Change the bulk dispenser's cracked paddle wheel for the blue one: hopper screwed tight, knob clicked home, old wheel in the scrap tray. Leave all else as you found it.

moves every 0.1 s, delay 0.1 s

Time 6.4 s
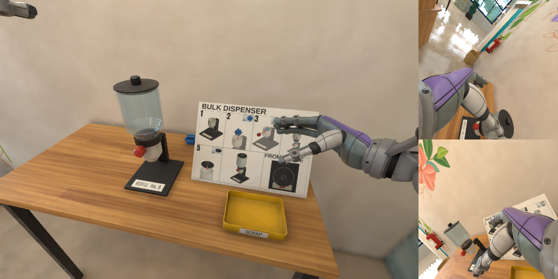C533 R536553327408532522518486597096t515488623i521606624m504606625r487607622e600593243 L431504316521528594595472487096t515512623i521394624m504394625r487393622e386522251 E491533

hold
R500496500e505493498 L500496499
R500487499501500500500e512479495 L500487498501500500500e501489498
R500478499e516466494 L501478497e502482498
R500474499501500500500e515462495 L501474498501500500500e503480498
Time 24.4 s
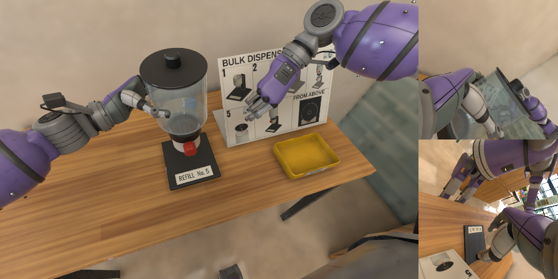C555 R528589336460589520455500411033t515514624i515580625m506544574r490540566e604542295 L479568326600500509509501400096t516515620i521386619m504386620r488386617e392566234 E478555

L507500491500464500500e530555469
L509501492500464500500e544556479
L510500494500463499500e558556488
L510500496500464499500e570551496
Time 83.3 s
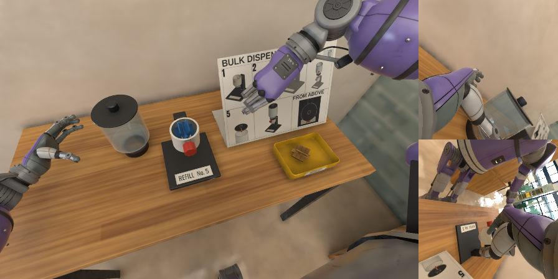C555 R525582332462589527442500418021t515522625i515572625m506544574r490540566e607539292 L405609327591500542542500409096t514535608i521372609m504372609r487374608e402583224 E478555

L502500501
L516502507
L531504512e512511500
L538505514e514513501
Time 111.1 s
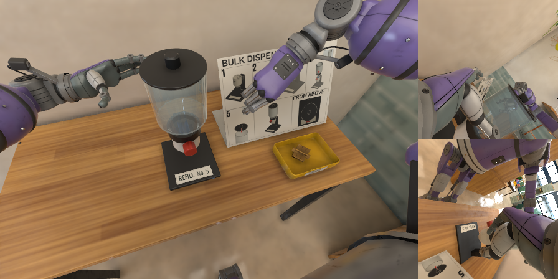C555 R525582332462589527442500418021t515522625i515572625m506544574r490540566e607539292 L456568336592500462462500408096t515536606i521370607m504370608r488370604e402550261 E478555

hold
hold
hold
hold
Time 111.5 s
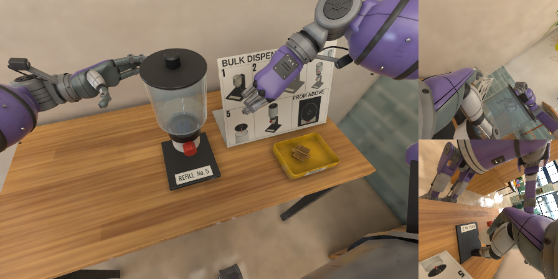C555 R525582332462589527442500418021t515522625i515572625m506544574r490540566e607539292 L456568336592500462462500408096t515536606i521370607m504370608r488370604e402550261 E478555

hold
hold
hold
hold
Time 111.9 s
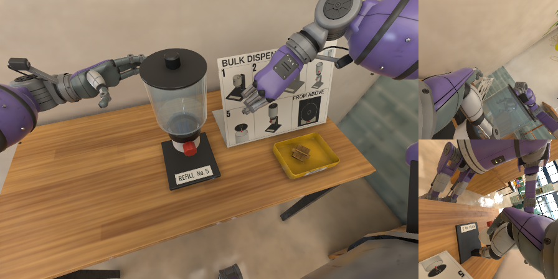C555 R525582332462589527442500418021t515522625i515572625m506544574r490540566e607539292 L456568336592500462462500408096t515536606i521370607m504370608r488370604e402550261 E478555

done
